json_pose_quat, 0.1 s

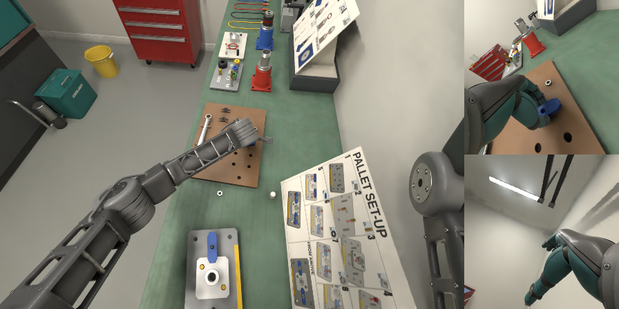R 604 -151 1692, 90 23 -37, 38 -1 92, 96, tips 15 -12 123, 21 106 124, 4 106 125, -13 107 122. L 676 3 929, 0 0 -100, -100 -6 0, 23, tips 15 -28 124, 24 -66 125, 6 -66 125, -10 -40 62. Base. Head 6 60. Camera 226 7 1597, 49 5 -87, 11 -99 0
{"right": {"position": [0.604, -0.151, 1.692], "rotation": [0.321, 0.541, 0.626, 0.461], "gripper": 0.096, "thumb": [0.015, -0.012, 0.123], "index": [0.021, 0.106, 0.124], "middle": [0.004, 0.106, 0.125], "ring": [-0.013, 0.107, 0.122]}, "left": {"position": [0.676, 0.003, 0.929], "rotation": [0.003, 0.728, -0.686, 0.001], "gripper": 0.023, "thumb": [0.015, -0.028, 0.124], "index": [0.024, -0.066, 0.125], "middle": [0.006, -0.066, 0.125], "ring": [-0.010, -0.040, 0.062]}, "base": [0.000, 0.000, 0.000], "head": [0.110, 1.050]}

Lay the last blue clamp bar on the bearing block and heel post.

{"left": {"gripper": 0.008, "thumb": [0.017, -0.044, 0.120], "index": [0.023, -0.059, 0.124], "middle": [0.006, -0.059, 0.123], "ring": [-0.010, -0.040, 0.059]}}
